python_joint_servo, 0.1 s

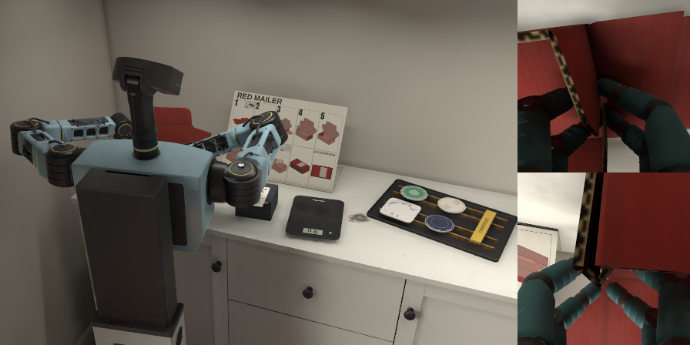R joints 96 10 -116 105 31 -75 15, 544 28 75, 82 6 -56, -13 99 -9, 18, tips 18 -13 131, 19 21 132, -19 10 131, -19 -11 131. L joints 82 56 -93 101 79 -78 -43, 495 255 17, 9 1 -100, -1 100 1, 0, tips 19 0 127, 19 -14 128, -19 -6 129, -19 7 130. Torso joints 726. Base. Camera -1089 -471 1056, 85 14 -51, 17 -99 1
right.servo_j([1.683, 0.183, -2.027, 1.825, 0.541, -1.301, 0.260])
right.gripper.move(0.018)
right.move_thumb(0.018, -0.013, 0.131)
right.move_index(0.019, 0.021, 0.132)
right.move_middle(-0.019, 0.010, 0.131)
right.move_ring(-0.019, -0.011, 0.131)
left.servo_j([1.427, 0.981, -1.624, 1.769, 1.387, -1.363, -0.752])
left.gripper.move(0.000)
left.move_thumb(0.019, 0.000, 0.127)
left.move_index(0.019, -0.014, 0.128)
left.move_middle(-0.019, -0.006, 0.129)
left.move_ring(-0.019, 0.007, 0.130)
torso.move(0.726)
base.move(0.000, 0.000, 0.000)

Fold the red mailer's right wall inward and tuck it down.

right.servo_j([1.689, 0.081, -2.074, 1.770, 0.542, -1.397, 0.191])
right.gripper.move(0.016)
right.move_index(0.019, 0.019, 0.131)
right.move_middle(-0.019, 0.005, 0.131)
right.move_ring(-0.019, -0.006, 0.131)
left.servo_j([1.425, 0.981, -1.626, 1.768, 1.382, -1.359, -0.752])
left.move_thumb(0.017, -0.006, 0.122)
left.move_index(0.019, 0.002, 0.121)
left.move_middle(-0.019, 0.023, 0.110)
left.move_ring(-0.019, -0.024, 0.110)
